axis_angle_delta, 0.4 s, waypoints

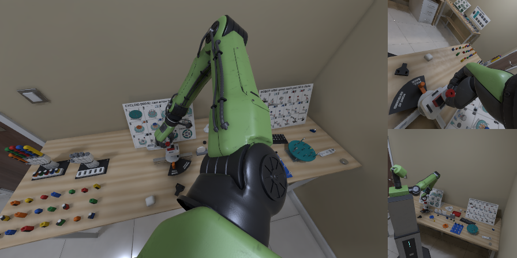R 408 -310 194, 5 -12 -99, 41 91 -9, 20, tips 15 28 125, 24 62 126, 6 63 126, -10 40 66. Base. Head -58 50. Camera 91 -65 758, 34 -54 -77, -85 -53 0

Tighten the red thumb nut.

position: 0.1 0.0 -0.2; rotation: 0.15 0.09 -0.98 8.6; gripper: 0.3; thumb: 0.1 1.2 -0.3; index: -0.1 -0.7 -0.2; middle: 0.0 -0.5 -0.3; ring: 0.0 0.0 -0.4
base: 0.0 0.0 0.0
